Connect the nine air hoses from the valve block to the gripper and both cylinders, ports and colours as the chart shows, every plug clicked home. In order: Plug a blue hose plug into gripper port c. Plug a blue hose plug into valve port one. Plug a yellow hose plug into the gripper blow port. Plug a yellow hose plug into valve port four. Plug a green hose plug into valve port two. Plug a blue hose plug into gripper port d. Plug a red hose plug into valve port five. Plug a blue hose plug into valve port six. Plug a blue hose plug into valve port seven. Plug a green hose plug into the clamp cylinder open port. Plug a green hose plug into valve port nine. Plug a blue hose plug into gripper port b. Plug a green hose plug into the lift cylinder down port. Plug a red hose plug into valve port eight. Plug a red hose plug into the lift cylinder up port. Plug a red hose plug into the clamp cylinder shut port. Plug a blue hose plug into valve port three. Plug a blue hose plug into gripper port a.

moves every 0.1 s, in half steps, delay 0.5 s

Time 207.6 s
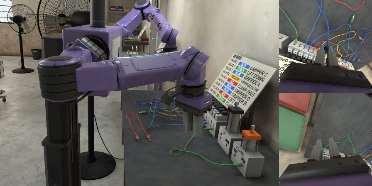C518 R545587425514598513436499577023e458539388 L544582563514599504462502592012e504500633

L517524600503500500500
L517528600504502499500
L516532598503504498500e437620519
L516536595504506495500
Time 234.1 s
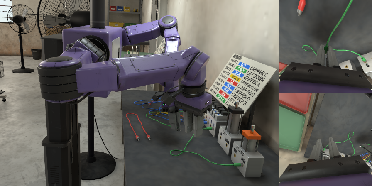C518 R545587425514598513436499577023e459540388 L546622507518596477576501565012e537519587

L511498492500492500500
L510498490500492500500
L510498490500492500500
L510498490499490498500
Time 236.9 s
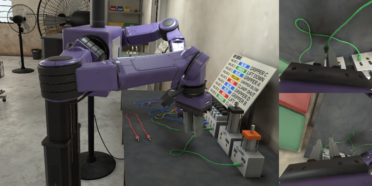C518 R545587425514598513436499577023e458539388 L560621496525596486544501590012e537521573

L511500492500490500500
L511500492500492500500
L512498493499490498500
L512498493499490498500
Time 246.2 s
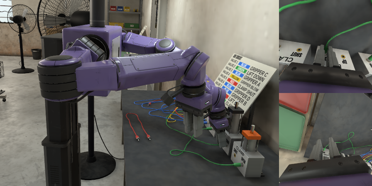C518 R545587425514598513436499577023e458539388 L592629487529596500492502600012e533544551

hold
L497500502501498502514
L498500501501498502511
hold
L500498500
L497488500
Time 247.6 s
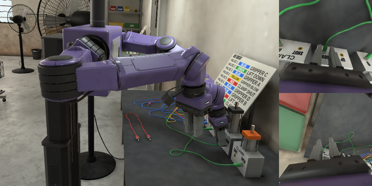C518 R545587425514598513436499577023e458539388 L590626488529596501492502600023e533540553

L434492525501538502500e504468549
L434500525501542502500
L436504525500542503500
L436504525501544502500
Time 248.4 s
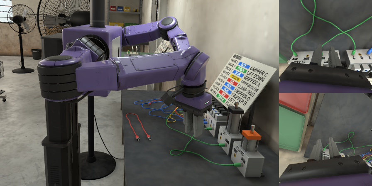C518 R545587425514598513436499577023e458539388 L568615494528596492523501597023e536519569

L436506525501544502500e502500539
L434506525501544502500
L431510524500544500500
L426514525500542500500e502508529
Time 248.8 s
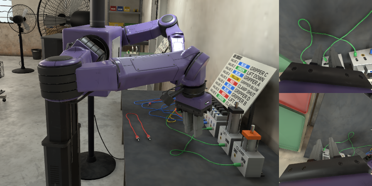C518 R545587425514598513436499577023e458540388 L557615499525596485548501588023e536517577

L422518523500542500500
L418522521501542502500
L417524519501544502500
L420524520501542502500e504516509
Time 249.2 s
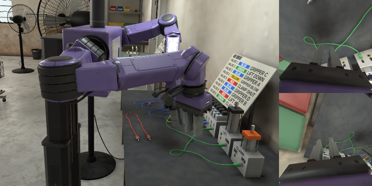C518 R545587425514598513436499577023e458539388 L545616503520596480569501573023e537516584

L426522518500538500500
L440516517500530500500
L455512513500522500500
L473506508500514500500
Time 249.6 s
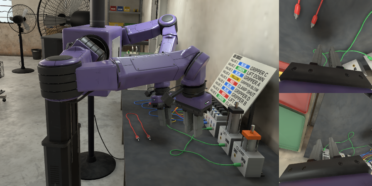C518 R545587425514598513436499577023e458539388 L532619507514596475585501553023e537517588

hold
hold
hold
L501506502498502501500
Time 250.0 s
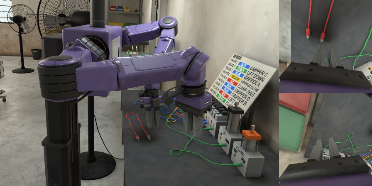C518 R545587425514598513436499577023e458539388 L519623511508596473595501532023e537520589

L501512502
L500522500498504501500
L500528500
L500528500
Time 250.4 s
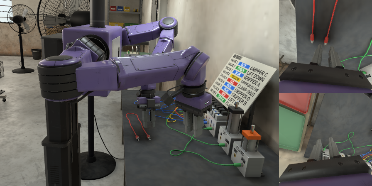C518 R545587425514598513436499577023e458539388 L516623512507596473597501526023e538520589

L500522500
L500512500
hold
hold
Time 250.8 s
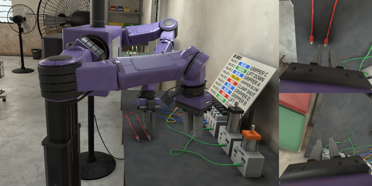C518 R545587425514598513436499577023e458539388 L516626512505596472597502525023e538522589

hold
L500504500
L500508500
L498510501
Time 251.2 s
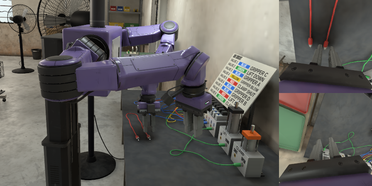C518 R545587425514598513436499577023e458539388 L516629512505596472597502524023e539525588

L498512501
L500512500
L500512500
L500512500
L500512500e502516499
L500514500
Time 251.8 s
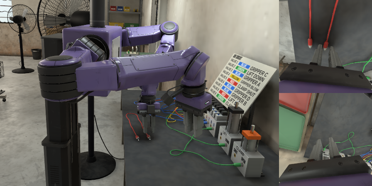C518 R545587425514598513436499577023e458539388 L516630512505596472597502524023e539526588

L501514502
L500512503
L498508501
L500506500
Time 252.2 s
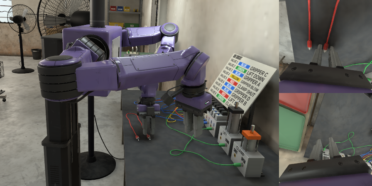C518 R545587425514598513436499577023e458539388 L516633512505596472597502524023e539528587

L500506500
hold
hold
hold
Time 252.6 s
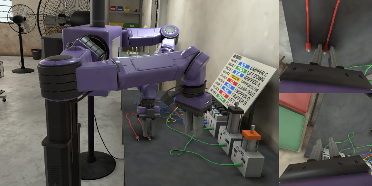C518 R545587425514598513436499577023e458539388 L516635512505596472597502524023e540530588

L500500500500500500477
hold
hold
hold
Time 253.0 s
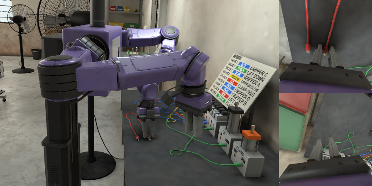C518 R545587425514598513436499577023e458539388 L516636512505596472597502524023e540531587

hold
hold
hold
hold
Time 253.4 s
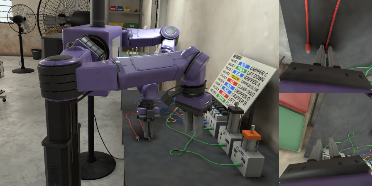C518 R545587425514598513436499577023e458539388 L516636512505596472597502524012e540531587

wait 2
L500488500
L501476502
L507462502500496500500
L514458505501490502500
L527458510500480500500
L539464516500472500500
L547470523500466500500e491478534
L554474525502462499500
L555478527502460499500
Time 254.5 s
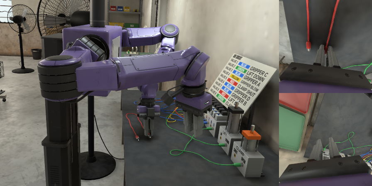C518 R545587425514598513436499577023e458539388 L516633512505596472597502525012e539528588

L555480524500458500500
L554482525500460500500
L555484524500460500500e491490522
L554488525502460499500
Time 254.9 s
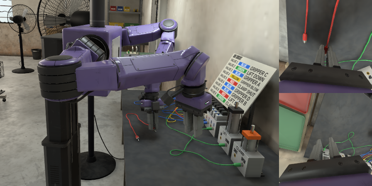C518 R545587425514598513436499577023e458539388 L522626514509596473592502538012e538522592

L554492525500460500500
L554494525500460500500
L552496523500460500500
L551496522502460499500
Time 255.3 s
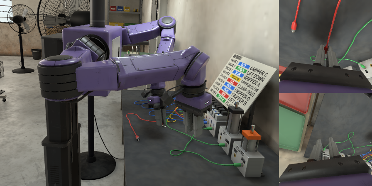C518 R545587425514598513436499577023e458539388 L532623518515596476580502559012e536519597

L551496522502458499500e500498503
L551496522500460500500
L551496522500460500500
L552496523500460500500
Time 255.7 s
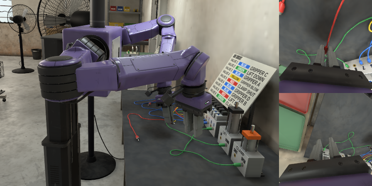C518 R545587425514598513436499577023e458539388 L541621522521596480564502577012e535518600

L552496523500460500500
L551496522500460500500
L553498521500462500500e501502494
L556504518502464499500
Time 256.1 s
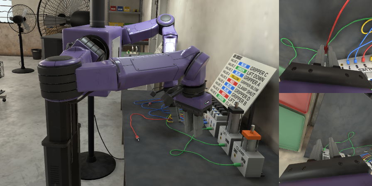C518 R545587425514598513436499577023e458539388 L550620526525596487543501590012e535517600

L560514517502468499500
L565522514499474498500
L568530511499478498500e513532488
L566534511499482498500
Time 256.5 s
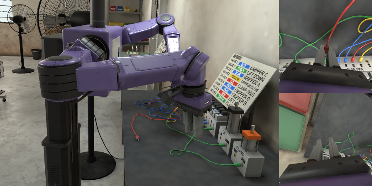C518 R545587425514598513436499577023e458539388 L559620530527596493521502598012e535516600

L560534510500486500500
L546530508
L532526506
L515516504
